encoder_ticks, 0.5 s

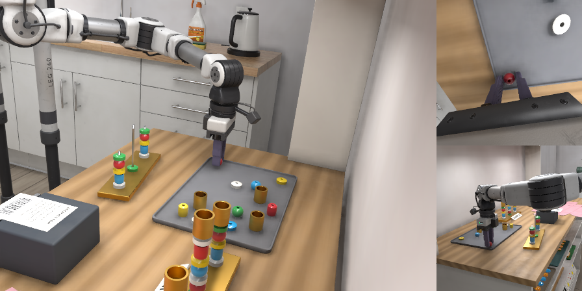R joints -78 86 97 101 96 85 140, 689 235 24, 0 1 -100, 27 -96 -1, 28. Torso joints 636. Base. Camera 1141 -587 436, -45 81 -37, 85 52 9
1159,3026,3149,3200,3138,3011,3645,28,636,0,0,2048

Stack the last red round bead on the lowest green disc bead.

1157,3021,3151,3197,3138,3007,3650,19,636,0,0,2048
